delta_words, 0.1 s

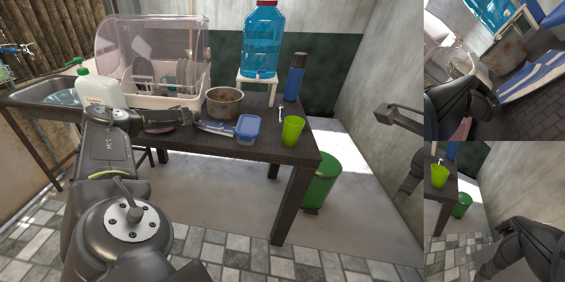R 333 251 218, 0 100 0, 83 0 56, 81, tips 13 -10 103, 18 89 104, 3 90 105, -11 90 102, -24 88 86. L -71 481 759, 6 93 36, -17 36 -92, 0, tips 13 -33 103, 14 -46 104, 6 -38 53, -8 -35 47, -18 -35 43. Camera 505, 0 60 80, 100 0 0

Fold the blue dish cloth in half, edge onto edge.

R right 0 L left 1 up 17 away 2 tipaway 9 tipright 2t500493498i501507498m500500500r499499499l500500500
